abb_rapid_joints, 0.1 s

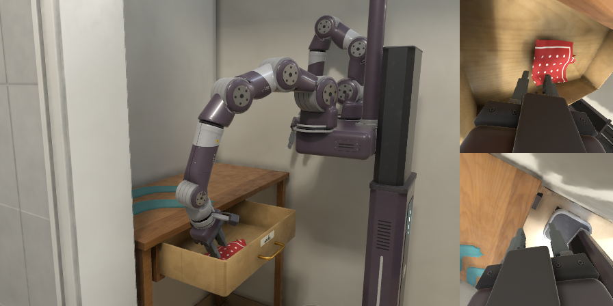R joints 4 -14 58 132 2 -13 49, 276 -205 940, 29 -3 -96, -79 -58 -22, 50. L joints 65 71 27 64 16 49 -79, 237 456 740, -1 -52 -85, 0 -85 52, 32. Torso joints 754. Base. Camera -324 1289 1203, 52 -83 -18, -85 -53 0
T_ROB_R: MoveAbsJ [4.2,-13.9,58.1,131.7,1.6,-12.8,49.1], vmax, fine, tool0;
T_ROB_R: g_MoveTo 49.6;
T_ROB_L: MoveAbsJ [65.0,70.5,26.5,64.3,16.5,49.1,-79.3], vmax, fine, tool0;
T_ROB_L: g_MoveTo 31.8;
Set_torso [754.4];
Set_base [0.0,0.0,0.0];

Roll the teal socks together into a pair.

T_ROB_R: MoveAbsJ [4.2,-13.9,58.1,131.7,1.5,-12.8,49.2], vmax, fine, tool0;
T_ROB_L: MoveAbsJ [62.5,60.8,31.5,72.7,17.3,38.6,-78.4], vmax, fine, tool0;
T_ROB_L: g_MoveTo 35.8;
